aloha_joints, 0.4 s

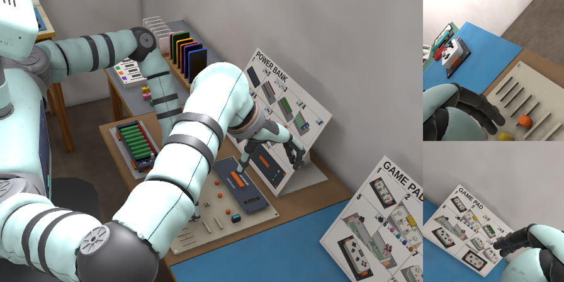R joints 112 80 -77 110 -120 95 -152, 478 -223 488, 0 0 -100, 100 0 0, 81, tips 13 -10 103, 18 89 104, 3 89 105. L joints 84 45 -124 97 -12 2 88, 405 109 25, 0 0 -100, -21 98 0, 20, tips 13 -23 104, 20 -56 105, 5 -56 105. Torso joints 312. Base. Camera 218 -818 1064, 20 75 -63, 97 -24 2
[1.459, 0.780, -2.162, 1.695, -0.212, 0.037, 1.535, 0.25, 0.013, -0.023, 0.104, 0.020, -0.056, 0.105, 0.005, -0.056, 0.105, 1.956, 1.395, -1.338, 1.923, -2.087, 1.662, -2.647, 1.00, 0.013, -0.010, 0.103, 0.018, 0.089, 0.104, 0.003, 0.089, 0.105, 0.312, 0.000, 0.000, 0.000]

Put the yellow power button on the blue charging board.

[1.444, 0.776, -2.156, 1.683, -0.215, 0.036, 1.529, 0.26, 0.013, -0.024, 0.104, 0.020, -0.056, 0.105, 0.005, -0.056, 0.105, 1.956, 1.395, -1.338, 1.924, -2.087, 1.662, -2.647, 1.00, 0.013, -0.010, 0.103, 0.018, 0.089, 0.104, 0.003, 0.089, 0.105, 0.312, 0.000, 0.000, 0.000]
